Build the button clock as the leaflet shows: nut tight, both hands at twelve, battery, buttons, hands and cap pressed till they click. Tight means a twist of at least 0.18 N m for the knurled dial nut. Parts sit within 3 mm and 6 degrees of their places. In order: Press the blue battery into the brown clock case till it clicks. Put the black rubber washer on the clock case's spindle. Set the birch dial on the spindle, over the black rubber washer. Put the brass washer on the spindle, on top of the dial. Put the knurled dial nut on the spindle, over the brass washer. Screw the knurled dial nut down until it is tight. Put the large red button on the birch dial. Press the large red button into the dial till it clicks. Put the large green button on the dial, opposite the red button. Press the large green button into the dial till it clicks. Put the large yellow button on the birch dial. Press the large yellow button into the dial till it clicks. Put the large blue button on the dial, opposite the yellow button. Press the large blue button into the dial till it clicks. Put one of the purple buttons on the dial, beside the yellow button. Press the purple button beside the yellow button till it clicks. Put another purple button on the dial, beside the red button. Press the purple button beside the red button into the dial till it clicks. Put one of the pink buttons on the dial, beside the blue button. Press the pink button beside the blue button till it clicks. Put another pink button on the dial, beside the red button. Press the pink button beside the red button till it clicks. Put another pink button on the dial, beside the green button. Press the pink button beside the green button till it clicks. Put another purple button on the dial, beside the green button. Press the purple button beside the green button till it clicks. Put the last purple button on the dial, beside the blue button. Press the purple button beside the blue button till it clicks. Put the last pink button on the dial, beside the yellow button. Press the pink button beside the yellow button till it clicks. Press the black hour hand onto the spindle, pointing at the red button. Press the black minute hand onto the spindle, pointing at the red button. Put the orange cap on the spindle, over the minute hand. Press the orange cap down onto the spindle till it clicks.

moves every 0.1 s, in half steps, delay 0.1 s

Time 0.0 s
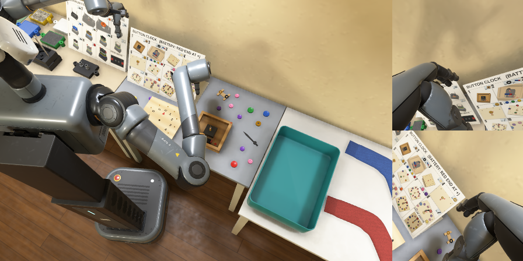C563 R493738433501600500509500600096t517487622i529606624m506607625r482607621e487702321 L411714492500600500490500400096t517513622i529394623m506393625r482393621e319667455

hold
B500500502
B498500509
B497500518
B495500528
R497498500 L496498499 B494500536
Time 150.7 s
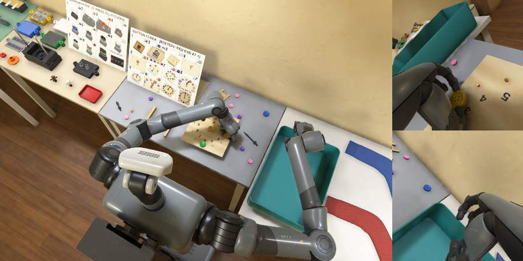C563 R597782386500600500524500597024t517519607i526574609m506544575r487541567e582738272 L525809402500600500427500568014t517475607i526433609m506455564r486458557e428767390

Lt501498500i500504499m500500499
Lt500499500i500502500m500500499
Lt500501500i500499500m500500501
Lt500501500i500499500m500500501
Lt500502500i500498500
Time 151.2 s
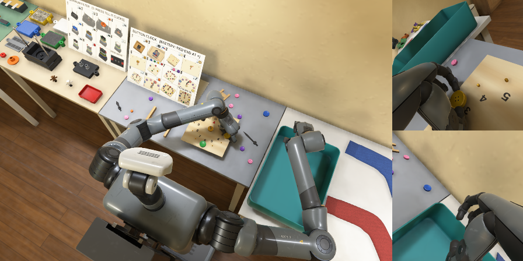C563 R597782386500600500524500597024t517519607i526574609m506544575r487541567e582738272 L525809402500600500427500568016t517476608i526432609m506455564r486458557e428767390

Lt500503500i500498500
Lt500506501i500494500m500500501r500501501
Lt501505500i501493500m500501505r500501505
Lm500501507r500502506
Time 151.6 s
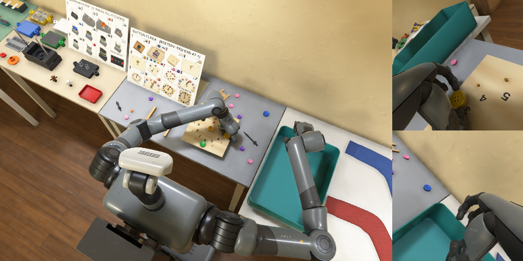C563 R597782386500600500524500597024t517519607i526574609m506544575r487541567e582738272 L525809402500600500427500568023t517481608i526427609m506456566r487458558e428767390

Li500496500m500501507r500502506
L500498500m500500505r500501505
L500490500t500499500m500500504
L499482502i500501500
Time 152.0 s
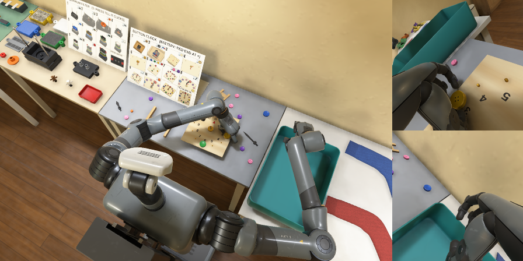C563 R597782386500600500524500597024t517519607i526574609m506544575r487541567e582738272 L525808402500600500427500568026t518482608i527423609m506456573r487460565e428766390

L487486514i500502500r500500501
L476494525
L475502523
L485504514i500501500
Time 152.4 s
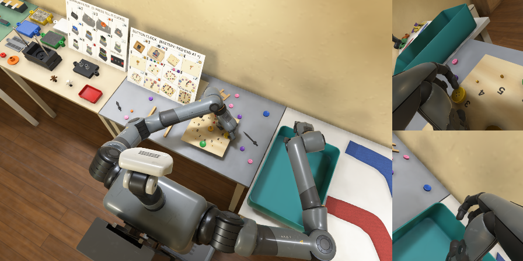C563 R597782386500600500524500597024t517519607i526574609m506544575r487541567e582738272 L522807406500600500427500568024t518481608i527425609m506456575r487460566e425766391

L493508506
L499512502
L499512502
Li500501501
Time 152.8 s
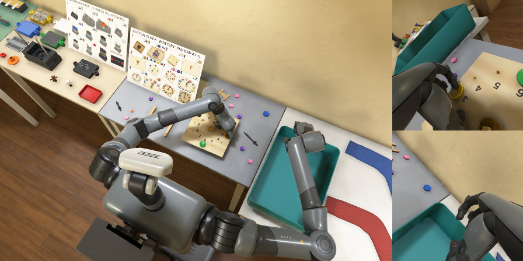C563 R597782385500600500524500597024t517519607i526574609m506544575r487541567e582738272 L521807406501600500427501568024t518481608i527426608m506456575r487460566e425766391

hold
Li500501502
R500500506 L497506503
R493502527500496500500 L493488506502496501500
R483502552500492500500 L490464509501492502500i500501502
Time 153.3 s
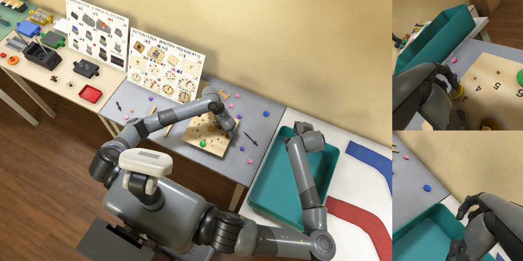C563 R596782388500600500523500597024t517519607i526574609m506544575r487541567e582739274 L521806407500600500426500568023t518481608i526426609m506456575r487460566e424766391

R469502587500486500500 L483430515500486500500e478482518
R461504612500480500500 L473408524500480500500i500500499
R457508625501478498500 L447424543500474500500
R456516625501478498500 L423454562500470500500
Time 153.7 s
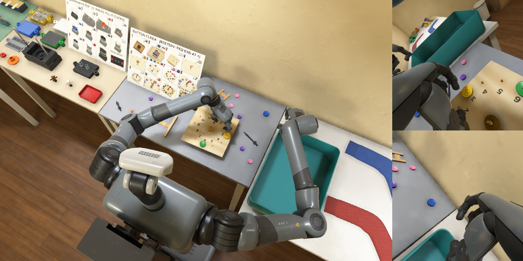C563 R588783410500600499509501600024t517519607i526574609m506544575r487541567e579744296 L514790412500600501417500556023t518481608i526427609m506456575r487460566e416762395

R460542616502476499500 L404480569498468501500
R465570602502474499500 L397494564498468501500
R475596577501476498500 L395502557500470500500
R484606556501478498500 L391502551501472502500
